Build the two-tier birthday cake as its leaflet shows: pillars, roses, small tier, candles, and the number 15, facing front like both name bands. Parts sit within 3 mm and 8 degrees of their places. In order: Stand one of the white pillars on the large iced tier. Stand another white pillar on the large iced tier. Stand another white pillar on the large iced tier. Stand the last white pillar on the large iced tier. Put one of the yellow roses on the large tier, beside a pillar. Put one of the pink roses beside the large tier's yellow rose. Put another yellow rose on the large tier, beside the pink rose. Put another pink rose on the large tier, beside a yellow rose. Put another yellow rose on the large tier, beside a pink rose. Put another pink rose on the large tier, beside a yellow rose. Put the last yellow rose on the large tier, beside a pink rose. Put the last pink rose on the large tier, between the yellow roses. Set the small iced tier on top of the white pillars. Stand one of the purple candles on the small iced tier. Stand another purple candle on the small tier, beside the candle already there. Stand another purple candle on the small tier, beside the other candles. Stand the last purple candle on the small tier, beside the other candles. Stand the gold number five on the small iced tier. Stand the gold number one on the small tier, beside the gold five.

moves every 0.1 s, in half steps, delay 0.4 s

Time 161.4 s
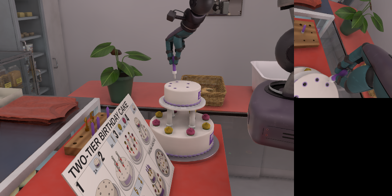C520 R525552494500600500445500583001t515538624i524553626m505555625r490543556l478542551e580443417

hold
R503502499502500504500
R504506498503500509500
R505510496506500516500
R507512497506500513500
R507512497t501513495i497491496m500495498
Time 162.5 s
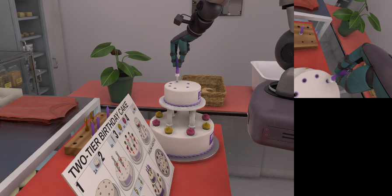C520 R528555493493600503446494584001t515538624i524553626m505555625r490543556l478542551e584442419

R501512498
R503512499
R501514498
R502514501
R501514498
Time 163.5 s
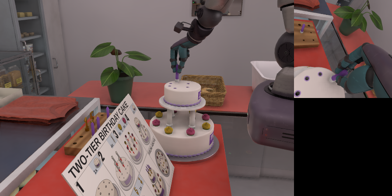C520 R528560493493600503446493584001t515538624i524553626m505555625r490543556l478542551e584443425

R502498501t501508498i499494498m500496498
R502496501t500501500i500499500m500499500
Rt500498500i500502500m500502500
R501492498t500497500i500504500m500504500
R501478498t500493500i500510500m500508500r500499501l500499501
R500460500t500489500i501514499m500512500r500499502
R493440503502498501500t500493500i499510499m501508500r500498506l501498505
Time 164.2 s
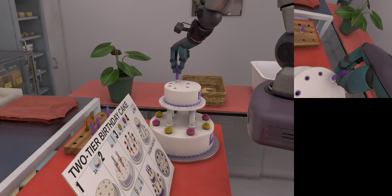C520 R528561493493600503446494584002t515537624i525554626m505555625r490543556l478542551e584443425

R481436507500496500500i499504500r500499504l501499504
R453464517501492498500t501500500m501500500l501499506
R427504526499488497500i500499500r500498503
R405546535498486496500r500498503l500499503
R394568537498484496500r500499503
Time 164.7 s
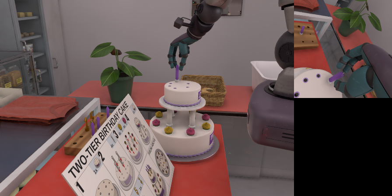C520 R527557493493600503446493584023t514528624i525566625m505566625r490542557l478541552e584442420

R391580538499484497500l500500501
R390582535499484497500
R392584536501484498500r500501501
R390584535501484498500r500501501
R392584536500484500500
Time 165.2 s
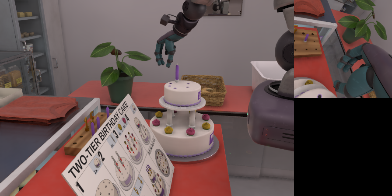C520 R513556498494600502439495579025t515527624i524567625m506567625r490539564l478539559e575445427

R392582536498484499500r500500501
R392582536498482499500
R392582536501482498500
R390584535501482498500
R390584535501484498500
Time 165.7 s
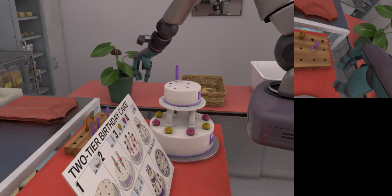C520 R491573506497600501431497572025t515527624i524567625m506567625r490540565l478539559e557458444

R393582535501484498500
R399578533501486498500
R420560526501488498500
R445542518
R472520510502496501500
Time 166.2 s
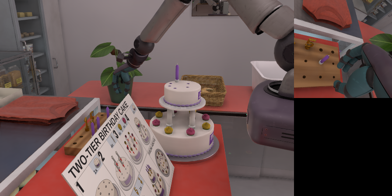C520 R469590513499600500422499563025t515527624i524567625m506567625r490540566l478539559e541477456

hold
hold
R500500500
hold
hold
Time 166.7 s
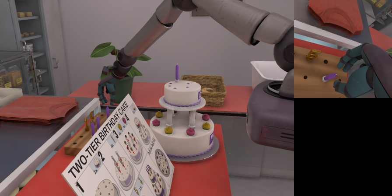C520 R454602518501600500418501557025t515527624i524567625m506567625r490540566l478539559e532495460

hold
hold
R503516499
R503534499500498500500
R503548499
R500548500
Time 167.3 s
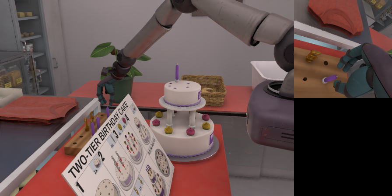C520 R453602518500600500418500557025t515527624i524567625m506567625r490540566l478539559e531496461

R503542499
R503530499
hold
hold
hold
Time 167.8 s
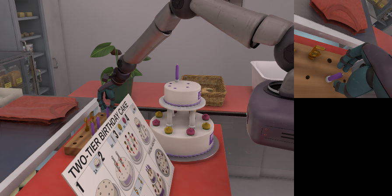C520 R453609518500600500417500556025t515527624i524567625m506567625r490540566l478539559e531500462

Rt500505500i500495500m500495500
hold
Ri500495500m500495500
Rt500504500i500495500m500495500
Rt500504500i500495500m500495500
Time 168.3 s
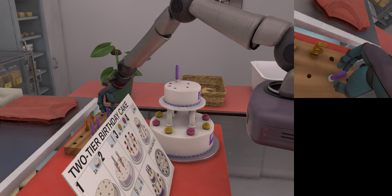C520 R453612518500600500417500556025t515527624i524567625m506567625r490540566l478539559e530503463

Rt500504500i500495500m500495500
Rt500504500i500495500m500495500
Rt500504500i500494500m500495500
R501496498t500499500i500499500m500497500
R501484498t500506498i499497498m500498498r500500499
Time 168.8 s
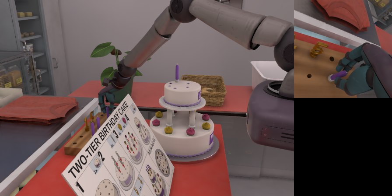C520 R453612518500600500417500556009t515534624i524558626m506558625r490540566l478539559e530503463

R501466498t501512496i498496498m499496497r500500497l501500497
R503432499t501517494i498494497m499495496e505456482
R508402498t502515495m499494497r500500497e512434474
R525382491500502500500i499492497r500500497l501500497
R548378479498506499500r500500497
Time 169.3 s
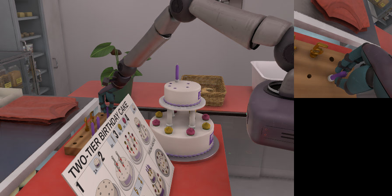C520 R453611518500600500417500556005t515535625i524555625m507555625r490540566l479539559e530503463

R570382470500508500500t501512496r500500497
R588390462500510500500r500500497l500500498
R597394459500510500500
R601398457498510499500
R602398455498510499500i497492497r499501498l500501499
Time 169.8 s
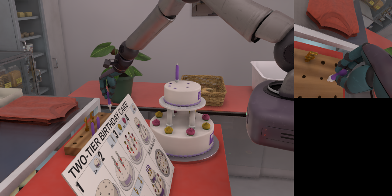C520 R457592517500600500418500558001t515538624i525555625m506553624r491540561l479539555e534488458

R602398455498510499500
R604398456498510499500
R604402456498510499500t502512496i498491497m500496499r500502499l500501499
R610416453498510499500
R617432450498512499500
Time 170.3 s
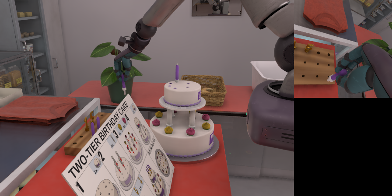C520 R476571508500600500422500563001t515538624i524555625m505553624r490540558l479540552e548465447

R624456448498512499500
R627478445498512499500
R625492446500512500500
R614498451500512500500
R586502461
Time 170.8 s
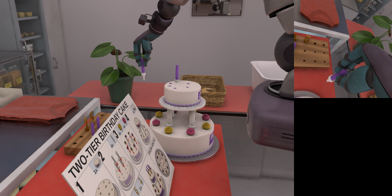C520 R497554499500600500427500569001t515538624i525555626m505553625r490542556l478541551e565450432

R557504475498506499500
R529504488
hold
hold
Ri497491496r500501499
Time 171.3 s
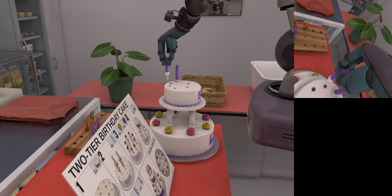C520 R519552490499600500433499574001t515538624i525555626m505553625r490542556l478541551e581443420

hold
hold
R504502498503500502500
R503506495507500507500
R506510494512500511500
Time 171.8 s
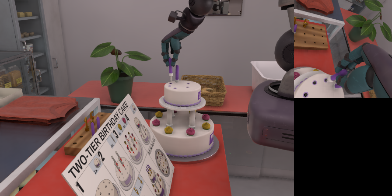C520 R521553489500600499433500575001t515538624i524555625m505553625r490542556l478541551e582443418

R507512493511500509500
R507512497
R504512498
R503514499
R503514499
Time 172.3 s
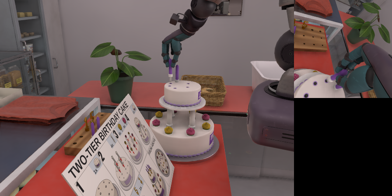C520 R521554488496600503433495574001t515538624i524555625m505553625r490543556l478541551e584442419

R503512499
R503512499
R501512498
R503514499
R501514498
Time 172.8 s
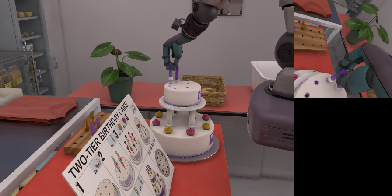C520 R521556488495600505434492574001t515538624i524555625m505553625r490543556l478541551e585443422

R503512499
R500512500
hold
R501506498
R503502499i497490496l500501500
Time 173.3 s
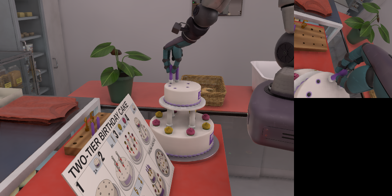C520 R521559488495600505434492574001t515538624i524555625m505553625r490543556l478541551e585443425

hold
hold
hold
R503500499t501508498i499493498m500498499
R503496499t500502500i500498500m500499500
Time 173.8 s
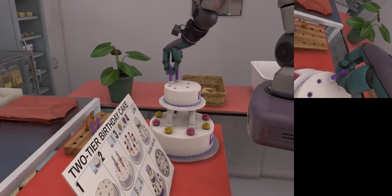C520 R521561488494600506434492574001t515538624i524555625m505553625r490543556l478542551e585444427

Rt500498500i500501500m500502500
R501492498t500496500i500504500m500504500
R500478500t500494500i500507500m500509500r500500501l500499501
R494460501t500491500i500511499m500514500r500498504l501498503
R476450501500496500500i499510499m501514500r500499504l501497504
R456448502500492500500i499504499m501506500r500498506l500499504
R430474504498490499500i499500500m501500500l500499503
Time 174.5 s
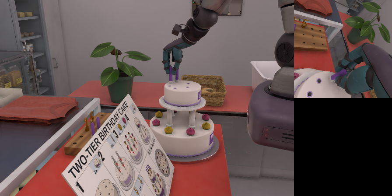C520 R522560488494600505434492574004t515536624i524557626m505554625r490543556l478542551e585444426

R407516506498486499500r500500504
R393556506497484498500r500500502l501500502
R385578507497484498500r500500502
R383586506498482499500r500500502l500500502
R382590504498482499500l500500502
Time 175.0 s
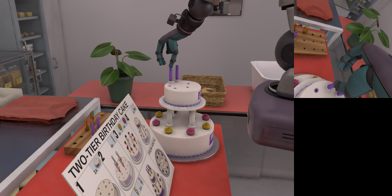C520 R516552488494600505431492572026t515527624i524568625m506569625r490540562l478539556e582443420

R384590505498482499500
R384590505499482497500
R384590505499482497500
R384592505499482497500
R384592505498484499500
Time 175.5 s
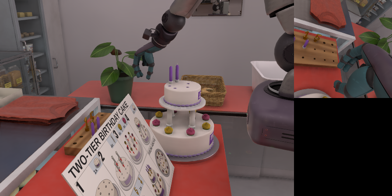C520 R493566490496600502423496564026t515527624i523567625m507567625r490540566l478539559e564451435

R384590505498484499500
R386588506500484500500
R389586505500484500500
R408572504500486500500
R437550504500490500500
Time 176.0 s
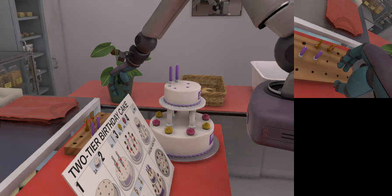C520 R472583491499600501416498555026t515527624i523567625m507567625r490541566l479539560e544467445

R467526502
hold
hold
R500500500
hold
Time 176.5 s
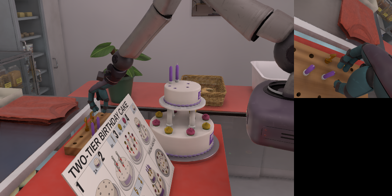C520 R449600492500600500411500545026t515527624i523567625m507567625r490541566l479539560e529486450

hold
R503502499
R504516501
R504534501
R504546501
R502550501
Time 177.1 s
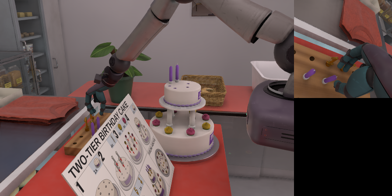C520 R447602492500600500410500544026t515527624i523567625m507567625r490541566l479539560e528488450

R503542499
R501530498
R503516499
hold
hold
